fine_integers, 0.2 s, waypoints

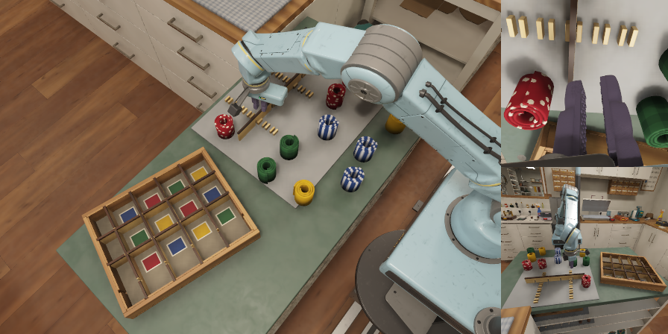R 673 85 109, -1 0 -100, -95 -31 0, 12. Base. Camera 259 502 910, 34 -29 -89, -75 -66 -7
67297,8538,10875,25380,-18467,-71,1200,0,0,0

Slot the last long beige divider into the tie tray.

68110,4129,10975,23945,-20299,-74,1200,0,2,0
